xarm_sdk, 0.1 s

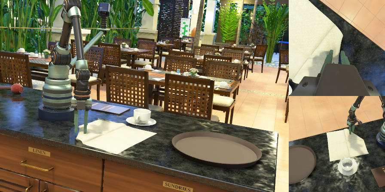R 247 -179 26, 1 -1 -100, -88 -47 0, 25. Camera 968 -1354 492, -35 91 -21, 92 37 8
arm.set_servo_cartesian([246.7, -179.0, 26.2, -179.7, -0.6, -61.9])
arm.set_gripper_position(267)

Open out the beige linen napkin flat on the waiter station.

arm.set_servo_cartesian([244.7, -180.0, 19.1, -179.8, -0.5, -61.9])
arm.set_gripper_position(268)
